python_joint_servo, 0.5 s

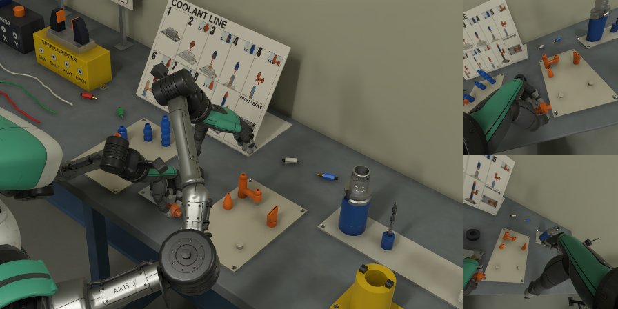R joints 115 19 -67 87 -114 102 -119, 558 -6 277, 0 0 -100, 100 0 0, 96, tips 15 -12 123, 21 106 124, 4 106 125, -13 107 122, -28 104 102. L joints 52 29 -38 128 23 -110 82, 501 92 68, 12 -29 -95, -89 -46 3, 13, tips 15 -28 124, 16 -65 125, 7 -45 62, -10 -43 56, -22 -42 51. Torso joints 181. Camera -70 -1083 1249, 41 67 -62, 86 -50 3
right.servo_j([2.004, 0.332, -1.173, 1.521, -1.988, 1.785, -2.078])
right.gripper.move(0.096)
right.move_thumb(0.015, -0.012, 0.123)
right.move_index(0.021, 0.106, 0.124)
right.move_middle(0.004, 0.106, 0.125)
right.move_ring(-0.013, 0.107, 0.122)
right.move_little(-0.028, 0.104, 0.102)
left.servo_j([0.912, 0.512, -0.667, 2.226, 0.399, -1.921, 1.429])
left.gripper.move(0.013)
left.move_thumb(0.015, -0.028, 0.124)
left.move_index(0.016, -0.065, 0.125)
left.move_middle(0.007, -0.045, 0.062)
left.move_ring(-0.010, -0.043, 0.056)
left.move_little(-0.022, -0.042, 0.051)
torso.move(0.181)

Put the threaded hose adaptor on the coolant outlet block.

left.servo_j([1.048, 0.538, -0.761, 2.214, 0.404, -1.959, 1.214])
left.gripper.move(0.000)
left.move_thumb(0.016, -0.036, 0.122)
left.move_index(0.016, -0.058, 0.123)
left.move_ring(-0.010, -0.043, 0.055)
